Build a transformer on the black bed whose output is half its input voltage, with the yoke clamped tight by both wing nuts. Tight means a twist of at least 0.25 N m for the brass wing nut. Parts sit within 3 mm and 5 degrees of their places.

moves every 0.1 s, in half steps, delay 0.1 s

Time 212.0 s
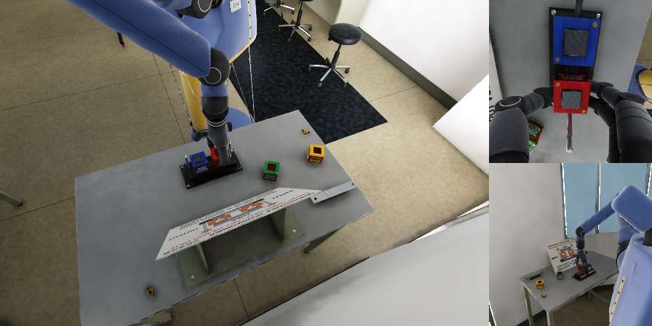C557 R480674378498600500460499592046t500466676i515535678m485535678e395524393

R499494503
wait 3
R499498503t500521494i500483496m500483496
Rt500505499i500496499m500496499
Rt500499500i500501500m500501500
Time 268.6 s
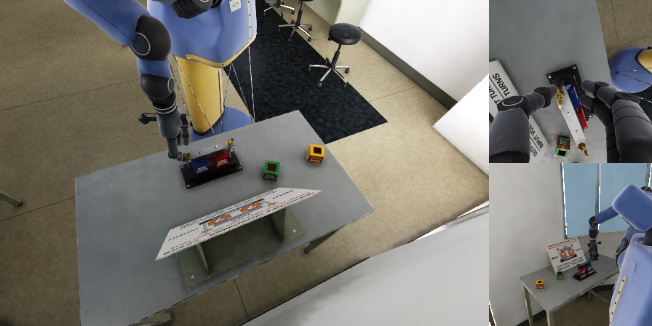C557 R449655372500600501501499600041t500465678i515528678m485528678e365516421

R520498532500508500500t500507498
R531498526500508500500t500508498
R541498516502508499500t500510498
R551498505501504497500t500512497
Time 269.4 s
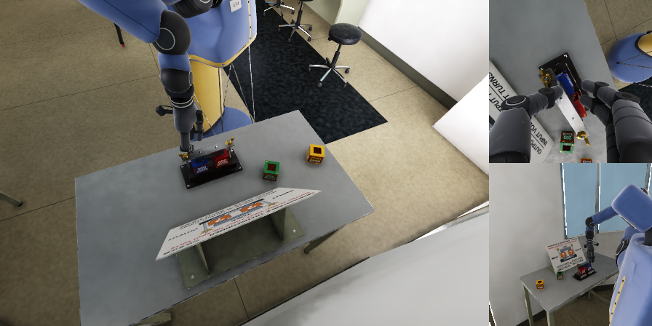C557 R459655376499600500515500599030t500475675i515528678m485528678e370520414

R491496471500508500500t500494501
R484496475498508501500t500494501
R475498484500508500500t500494501
R468498495500508500500t500495501
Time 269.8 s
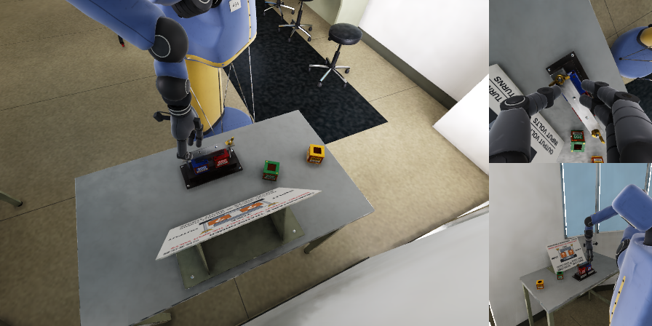C557 R458655370499600501521499598034t500471676i515528678m485528678e370521413

R466498505497510499500
R471498518497510499500
R480498530500508500500
R490498535501508502500t500501500
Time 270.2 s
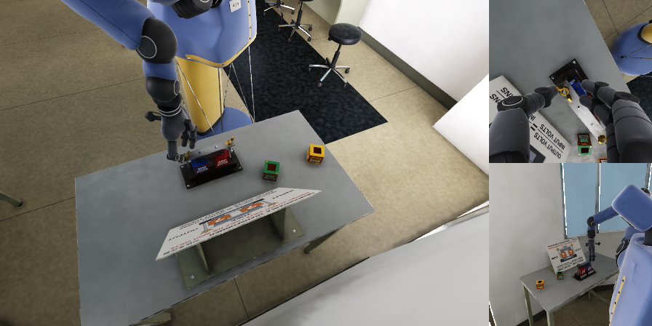C557 R452656370500600500527500596040t500466677i515528678m485528678e366519418

R504498536500510500500t500503499
R517498534500510500500t500505499
R527496528500508500500t500506499
R537496516502508499500t500508499
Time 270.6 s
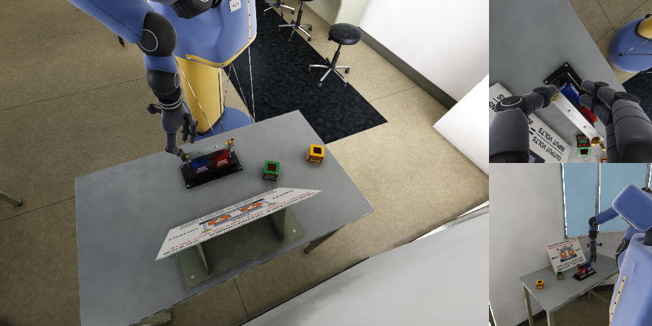C557 R452656376500600500534500594042t500464678i515528678m485528678e365518420

R543500503502508499500t500508499
R544500489502506499500t500507498
R532502480500506500500t500503499
R519500473499506498500
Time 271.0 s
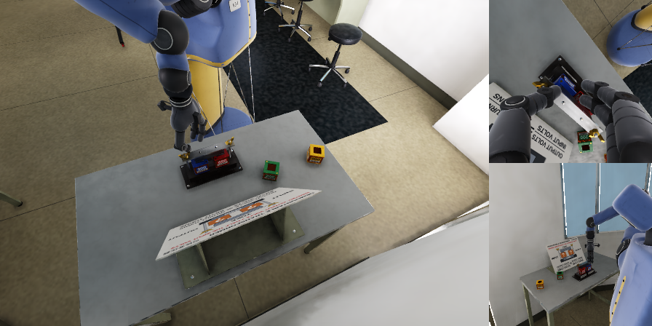C557 R459656377499600501541500591033t500473676i515528678m485528678e369521414

R507498468499508498500t500498501
R496498468500508500500t500497501
R487496473500508500500t500495501
R478496481500508500500t500494501
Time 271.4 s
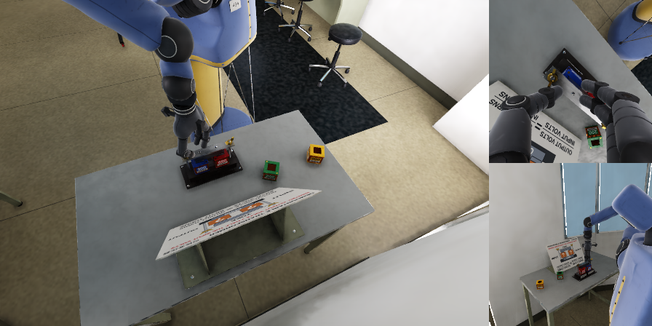C557 R461656370500600501546500589031t500475675i515528678m485528678e371523410

R470498492499508498500t500494501
R468498504499510498500t500494502
R468498516498510501500
R474498526499508503500t500496501
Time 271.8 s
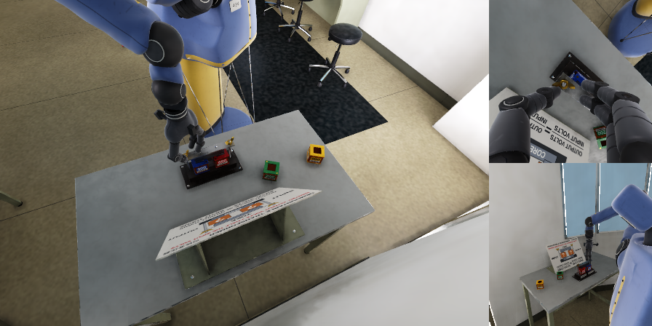C557 R456656368501600501552499586035t500470676i515528678m485528678e368522414

R485498534500508500500
R498498538500510500500t500501500
R512496537500510500500t500503499
R523496528500508500500t500504499
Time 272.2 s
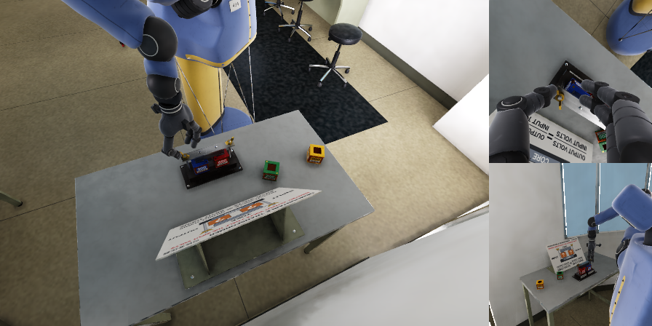C557 R452656373500600500557500582041t500465678i515528678m485528678e365521418

R530498520500508500500t500506499
R536498507502510499500t500507499
R536498496502508499500t500507499
R534498483500508500500t500505499
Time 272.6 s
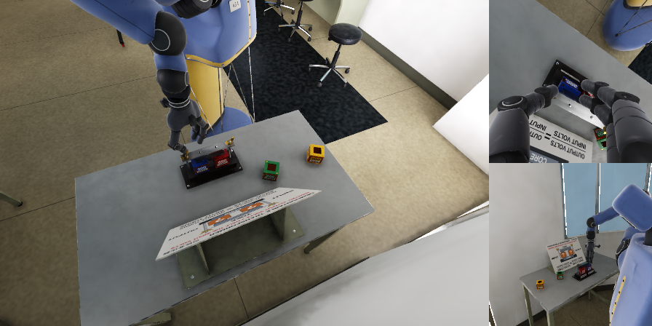C557 R458656377500600500563500577038t500468677i515528678m485528678e367522415

R524498473500508500500t500503499
R514498467500508500500
R501498465499508498500t500499500
R488498470500508500500t500497500
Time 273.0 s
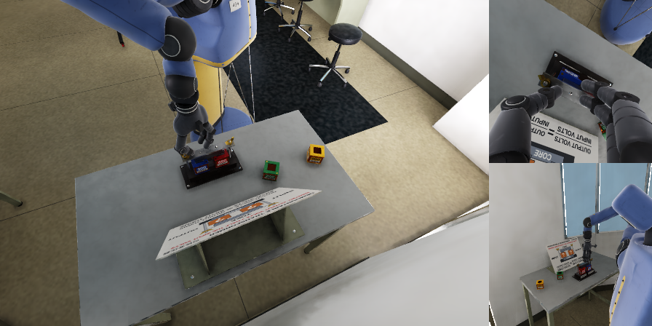C557 R463656372500600501568500573031t500474676i515528678m485528678e371525409

R477496476500508500500t500496501
R473496485499508498500t500494501
R469496497497508499500t500493502
R469494506498508501500t500493502
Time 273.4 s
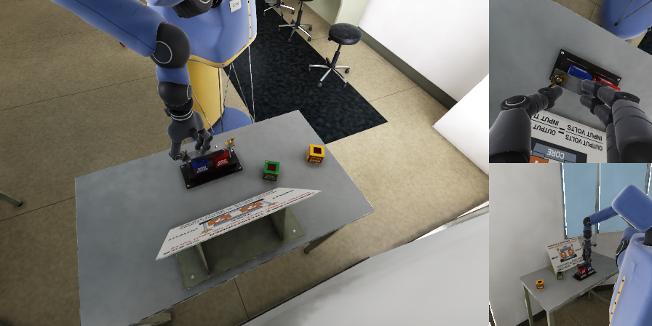C557 R459656366500600501573499569031t500475675i515528678m485528678e370525410

Rt500494502
R492498502
R493500495
R493498492
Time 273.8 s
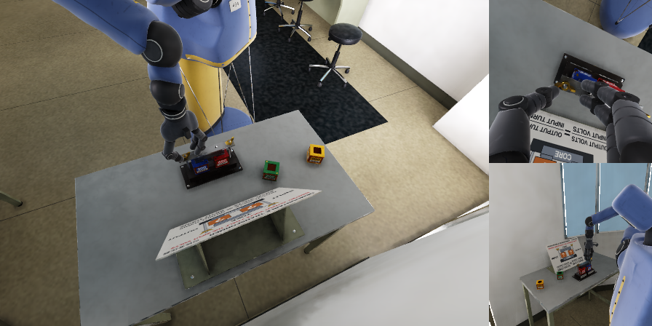C557 R455656366500600500575500566038t500468677i515528678m485528678e368523413

R495496496t500501500
Rt500502499
Rt500503499
hold
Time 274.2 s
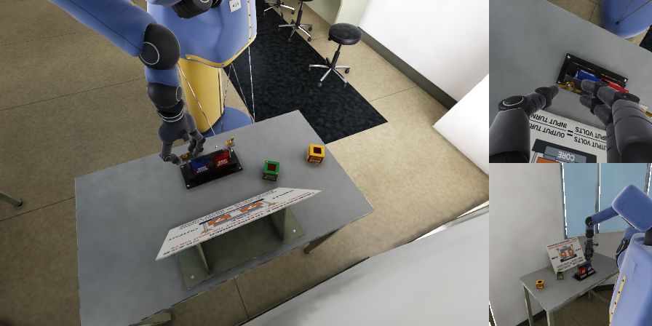C557 R454656365500600500575500566037t500468677i515528678m485528678e368523413

Rt500507500i500495500m500495500
R501498502500504500500t500510500
R501498502500508500500t500505500i500495500m500495500
R501498502500510500500t500505500i500495500m500495500
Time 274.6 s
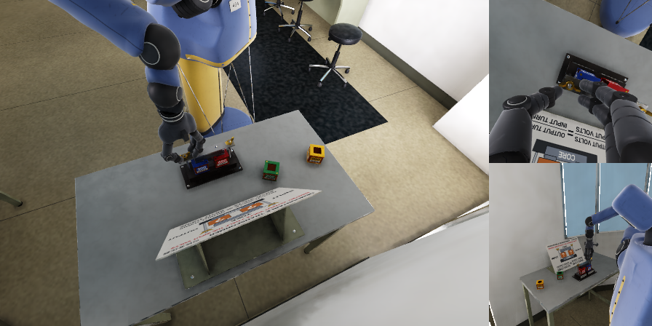C557 R454656365500600501577500564024t500477677i515524678m485524678e368524413

R499498503500516500500t500503500i500495500m500495500
R497496504500526500500t500505499i500497499m500497499
R497496502500534500500t500512495i500491497m500493497
R498498501500536500500t500517493i500487495m500490496
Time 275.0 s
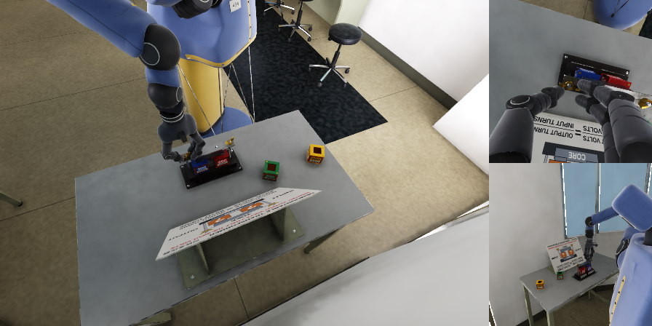C557 R454656364500600501586500552019t500479677i515522678m485519678e367524413

R499496503500538500500t500513494i500490496m500493497
R497496504498538501500t500505498i500494498m500497499
R497496504498536501500t500502500i500497500m500500501
R498496505500536500500t500500501i500499500m500502502
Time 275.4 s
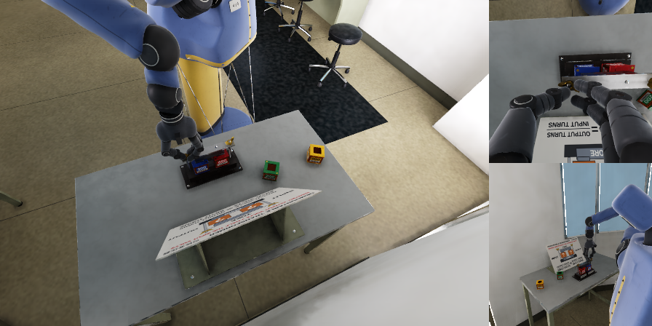C557 R454656364500600500597500526002t500489673i515515676m485512674e366526412

R498498505500538500500t500498502i500500501m500503502
R496498505500538500500t500497501i500502500m500504501
R497498506500536500500t500496502i500502501m500504501
R497498506500536500500t500495502i500503501
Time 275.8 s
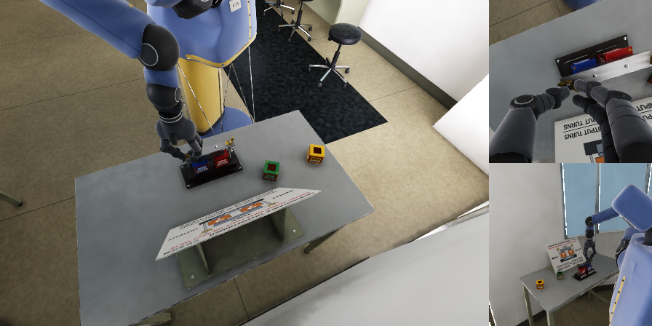C557 R454656364500600500600500498005t500488674i515516677m485515676e366527412

R495500507500538500500m500503501
R495500507500538500500t500494502i500502501m500501501
R496498509502538499500
R498498508502538499500
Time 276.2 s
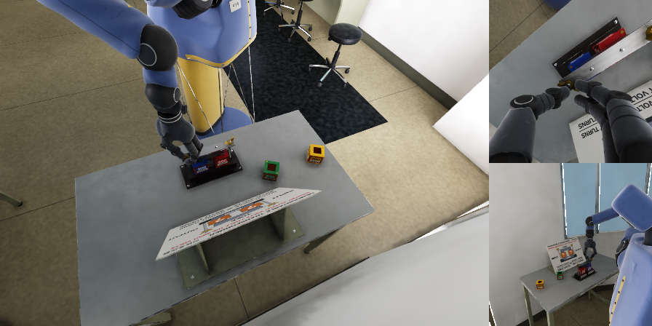C557 R453656363500600500596500471007t500488674i515516677m485518678e365528413

R499500510500534500500
R499500510500524500500
R499498510500516500500
R499498510500514500500
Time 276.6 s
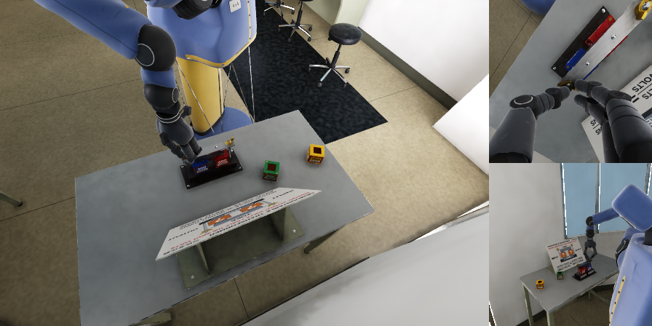C557 R452656363500600500587500451007t500487674i515516677m485518678e363529413

R499498510500514500500t500493502
R499498510500514500500
R499498510503514501500
R499498510503514501500
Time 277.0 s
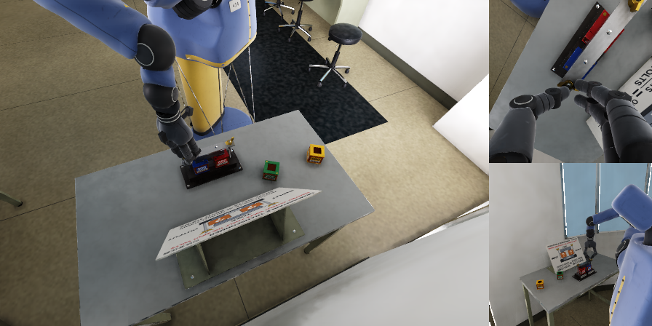C557 R452656363500600500582500443007t500487674i515517677m485518678e363530413

R501498511500514500500
R500498512500512500500
R500498512500512500500
R501498511500514500500
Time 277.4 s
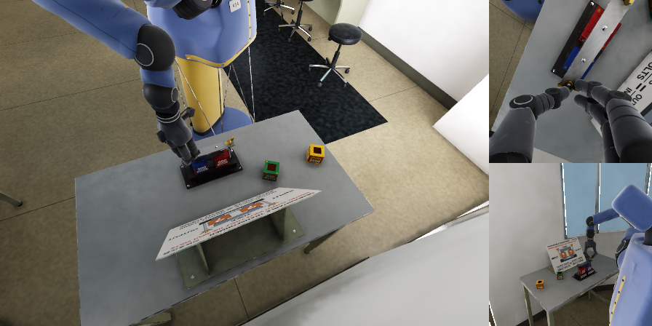C557 R452656363500600500577500437007t500487674i515517677m485518678e363530413

R501498511502514499500
R499496503500500500500t500495503
Rt500493503
hold
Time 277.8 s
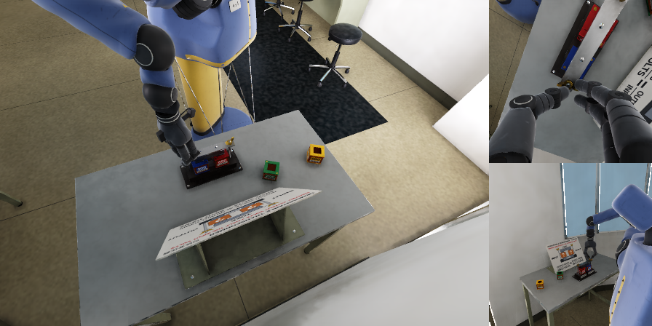C557 R452656363500600499575499434008t500487674i515517677m485518678e363530413

hold
hold
hold
R498498505500492500500t500494502i500502500m500501500
R500496504500484500500t500491502i500505500m500504500
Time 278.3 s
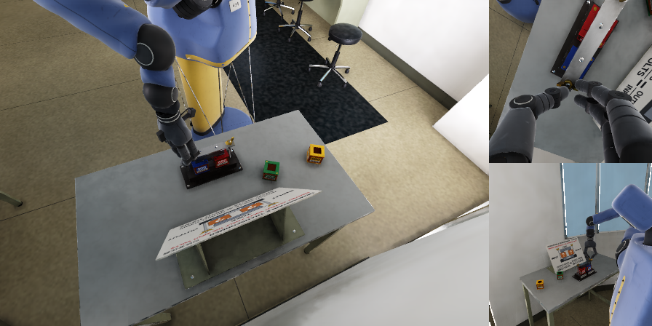C557 R452656363500600499577499436010t500486675i515518678m485518678e363530413

R499492503500484500500t500488502i500507500m500507500
R499486503500488500500i500507500m500507500
R501474502500492500500t500494500
R504464503t500498500
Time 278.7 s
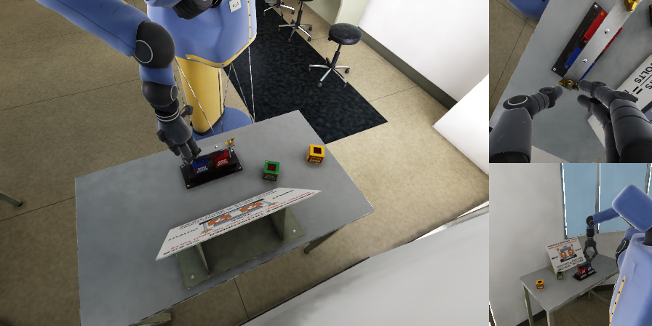C557 R452654363500600500582500443027t500474677i515524678m485524678e363529414

R517466509500494500500
R532474516500486500500
R535488517500474500500
R532496516500466500500
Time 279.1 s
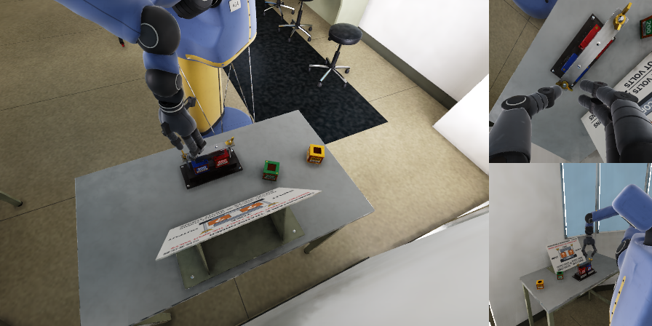C557 R457648365500600499587500450030t500473677i515526678m485526678e364527414

R530498517500464500500
R529496518500464500500
R527496515500464500500
R524496514500464500500
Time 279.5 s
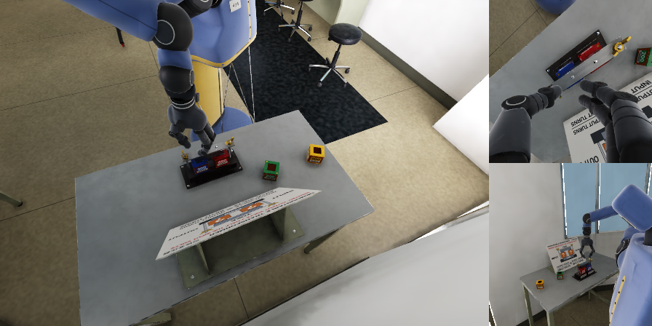C557 R463648368500600499597500476030t500473677i515526678m485526678e368528410

R525498516500464500500
R526498518500464500500
R526498518500464500500
R525498516500464500500e514500488
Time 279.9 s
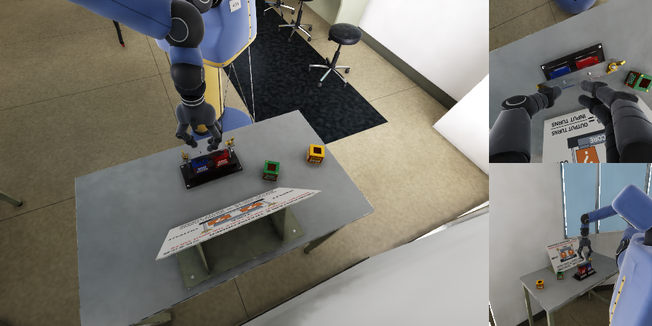C557 R469648371500600499600500503030t500473677i515526678m485526678e371529406

R525498516500464500500e529468498
R526498518502464499500e529462502
R526496518502464499500e520482495
R524496514499464498500
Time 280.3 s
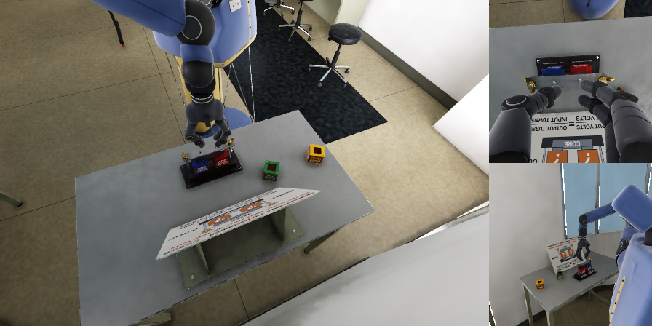C557 R475649374500600500595500531030t500473677i515526678m485526678e377524405

R525498511499464498500
R526500513500464500500
R528498514500464500500
R529498516500464500500
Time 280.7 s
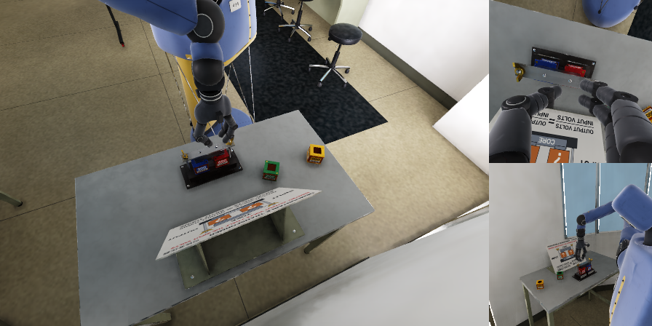C557 R480649376500600500583500556030t500473677i515526678m485526678e381523402

R528498517502464499500
R528500517502462499500
R529502516500464500500
R529508516500466500500
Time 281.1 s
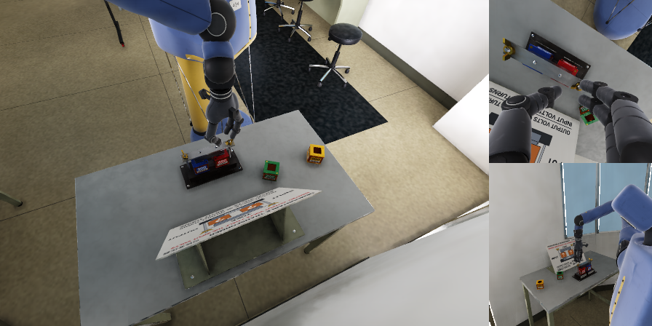C557 R487649379500600500564500577030t500473677i515526678m485526678e386524398

R525518516499476498500
R519528513499490498500
R509526508
R503518505
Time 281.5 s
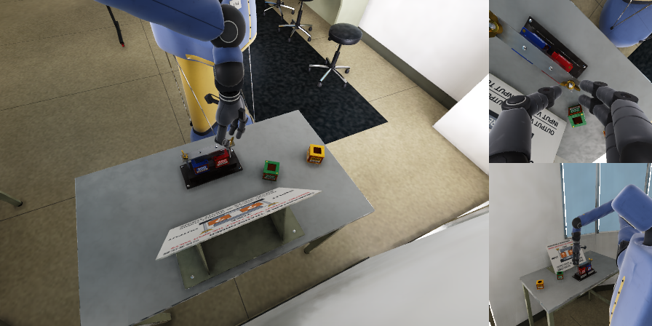C557 R492654381500600500552500585030t500473677i515526678m485526678e392526394

R498506505
R497500504500500500500
hold
hold
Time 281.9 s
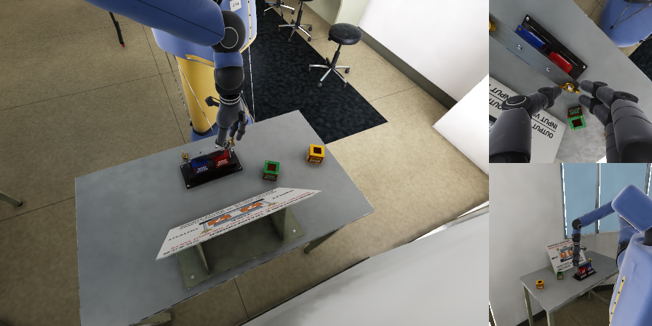C557 R492656382500600500552500585030t500473677i515526678m485526678e392528392

hold
R501496502t500505500i500496500m500496500
R500496500500504500500
R499498498500508500500t500505500i500496500m500496500e497502499
R500498500500512500500t500504500i500496500m500496500e497502499
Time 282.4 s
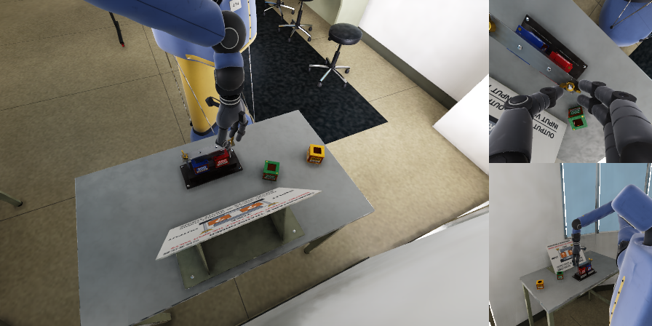C557 R492657381500600500555500583022t500477677i515522678m485522678e392528392

R500498500500518500500t500503499i500499500m500499500
R498498501500528500500t500508497i500494498m500494498
R498496501499536498500t500514495i500490497m500491497
R498496501499538498500t500514495i500489497m500490497
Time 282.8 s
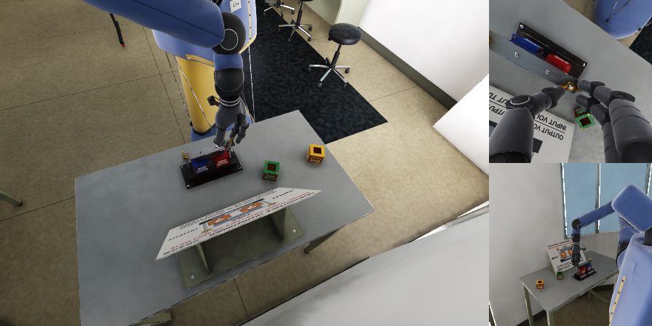C557 R492657381500600500570500571014t500482675i515521678m485517676e391529392

R498496501500536500500t500512495i500489496m500493498
R499496503500536500500t500508497i500490497
R497496504500538500500t500504499i500492498m500501501
R497496502500538500500t500501500i500495499m500503502
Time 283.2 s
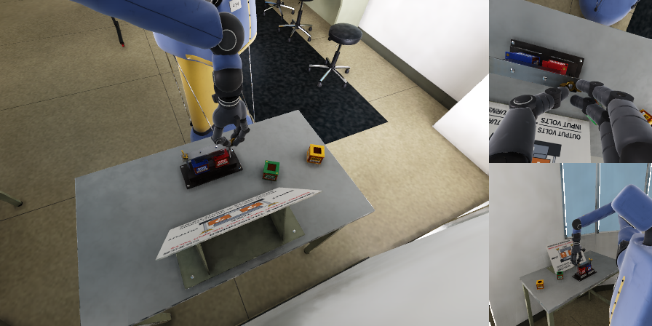C557 R491657380501600500585499552006t500486674i515519677m485510675e391530392

R497496502500532500500t500499500i500496499m500504502
R497496504500522500500t500498500i500496499m500504501
R497498504498516501500t500498501i500497500m500503501
R497498504498514501500t500498501m500503501
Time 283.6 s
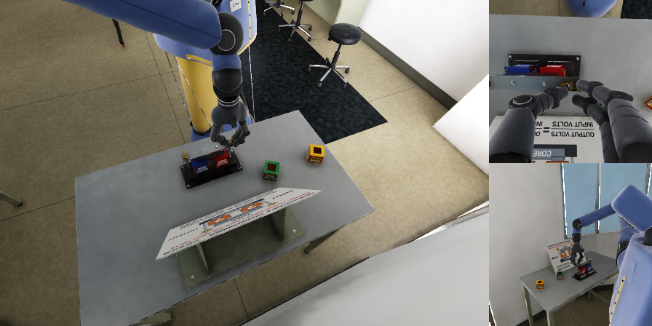C557 R491657380501600500594499534010t500484675i515519678m485514677e390532392

R497498504500514500500t500498501i500498500
R497498502500514500500t500497501m500502501
R497498502500514500500e500500500
R497498504500514500500i500499499
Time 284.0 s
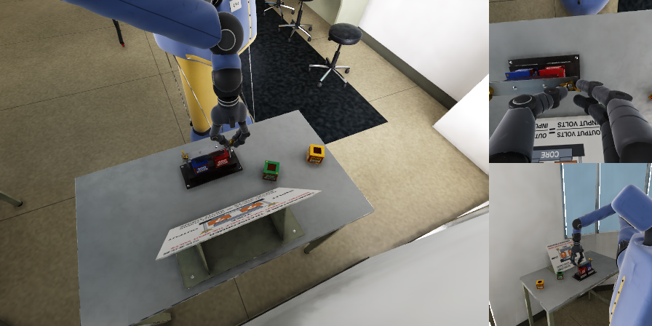C557 R491656380501600500597499525011t500484675i515519678m485517678e389532392

R497498504500514500500m500501500
R497498502500512500500
R497498502500514500500i500499500
R497496504500514500500
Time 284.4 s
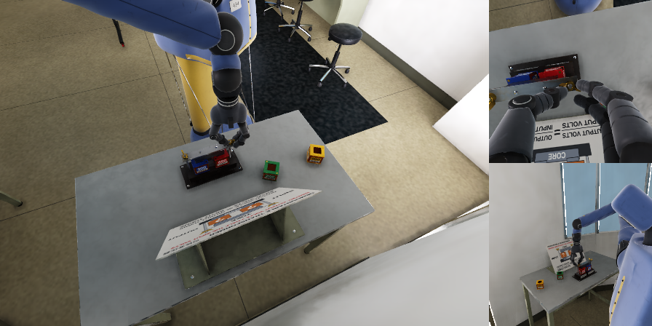C557 R491657380501600500599499517012t500484675i515520678m485517678e389531392

R497496504498514501500t500497501
R497498502498514501500
R497498502500514500500
R497496502500514500500
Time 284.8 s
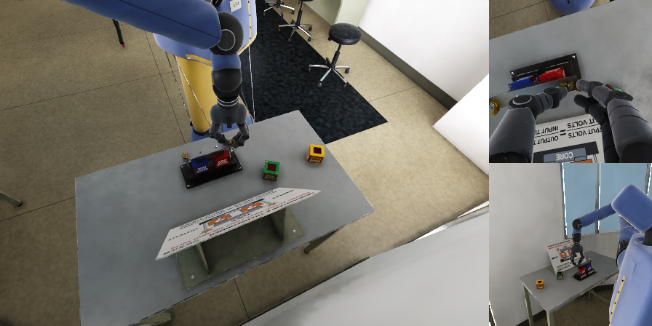C557 R491656380501600500600499506013t500484675i515520678m485518678e389532392

R497498502500514500500
R497498502500514500500
R497496502500514500500
R497496502498516501500
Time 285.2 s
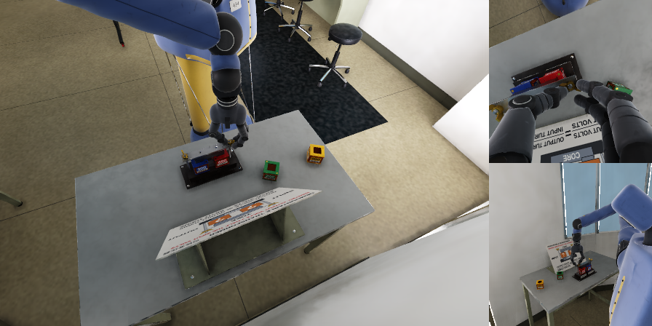C557 R490656380501600501600499498013t500484675i515520678m485518678e389532392

R497496502498516501500
R497496502500514500500
R499496503500498500500
hold
